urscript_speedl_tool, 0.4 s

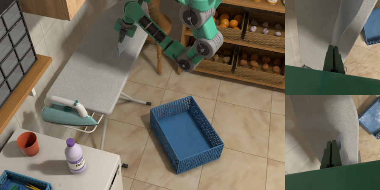R -33 1203 1752, -31 95 9, 90 33 -27, 2. L -128 1202 1432, -31 94 10, 90 33 -28, 2. Base. Camera 2218, 0 76 65, 100 0 0

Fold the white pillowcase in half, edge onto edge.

speedl(in_tool([0.000, -0.158, 0.016, -0.58, 0.02, 0.01]), a=5) # right
rq_move(244) # right
speedl(in_tool([-0.001, -0.161, 0.016, -0.58, 0.00, 0.00]), a=5) # left
rq_move(255) # left
set_base([0.000, 0.000, 0.000])
